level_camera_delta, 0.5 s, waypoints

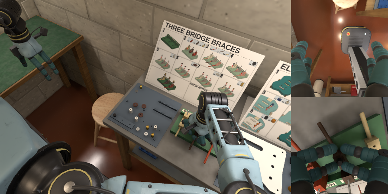R 210 665 303, 0 100 -1, -52 0 85, 4, tips 19 -11 108, 19 9 108, -19 11 108, -19 -10 108. L -392 506 500, 0 100 0, 86 0 -52, 112, tips 19 66 131, 19 -66 131, -19 -66 131, -19 66 131. Base. Camera 1553, 2 81 59, 100 -2 0

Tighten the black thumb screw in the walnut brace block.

R520500491500363501496t500503501i500498501m500497501r500503500 L500500500500500500500 B500500500
